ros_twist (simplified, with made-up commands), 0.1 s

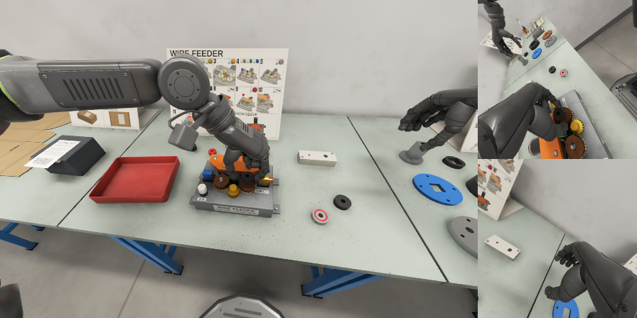R 528 -350 153, 1 14 -99, 100 4 2, 58, tips 15 11 124, 21 83 126, 4 83 125, -12 84 122, -27 85 109. L 402 33 104, -1 7 -100, -9 99 7, 23, tips 15 -20 124, 15 -73 125, 6 -44 74, -10 -40 66, -21 -39 59. Base. Head 8 35. Camera 169 10 397, 69 12 -71, 14 -99 -3

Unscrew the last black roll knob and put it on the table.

right_twist: {linear: {x: -0.004, y: 0.004, z: 0.004}, angular: {x: 0.00, y: 0.00, z: 0.00}}
right_gripper: {position: 0.058}
right_thumb: {thumb_x: 0.000, thumb_y: 0.000, thumb_z: 0.000}
right_index: {index_x: 0.000, index_y: 0.000, index_z: 0.000}
right_middle: {middle_x: 0.000, middle_y: 0.000, middle_z: 0.000}
right_ring: {ring_x: 0.000, ring_y: 0.000, ring_z: 0.000}
right_little: {little_x: 0.000, little_y: 0.000, little_z: 0.000}
left_twist: {linear: {x: -0.002, y: -0.004, z: -0.006}, angular: {x: -0.16, y: -0.03, z: -0.84}}
left_gripper: {position: 0.015}
left_thumb: {thumb_x: 0.000, thumb_y: 0.000, thumb_z: 0.000}
left_index: {index_x: 0.000, index_y: 0.000, index_z: 0.000}
left_middle: {middle_x: 0.000, middle_y: 0.000, middle_z: 0.000}
left_ring: {ring_x: 0.000, ring_y: 0.000, ring_z: 0.000}
left_little: {little_x: 0.000, little_y: 0.000, little_z: 0.000}
cmd_vel: {linear: {x: 0.000, y: 0.000}, angular: {z: 0.00}}
head: {pan: 0.00, tilt: 0.00}
